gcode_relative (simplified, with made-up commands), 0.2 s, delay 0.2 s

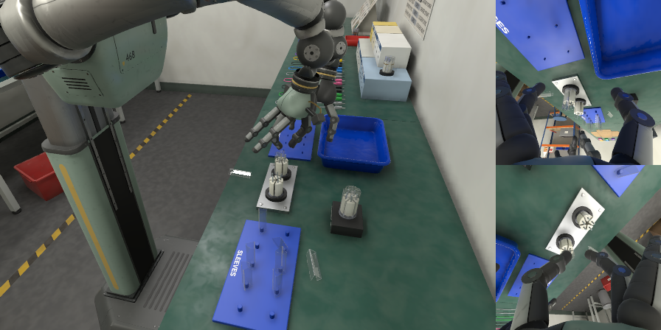R 479 7 152, -21 -3 -98, -75 -64 18, 20, tips 0 -19 145, 23 101 131, 0 18 146, -23 100 131. L 530 165 106, -15 -34 -93, 92 -39 0, 105, tips 0 62 145, 23 -102 129, 0 -61 147, -23 -102 129. Base. Camera 560 -671 568, -21 79 -58, 97 24 -3

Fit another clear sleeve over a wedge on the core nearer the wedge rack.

T1 G91 G1 X-4.1 Y-40.2 Z-5.6 A0.0 B-1.5 C4.0 S29.6
T2 G91 G1 X0.1 Y0.3 Z-0.1 A0.0 B0.0 C0.0 S106.0
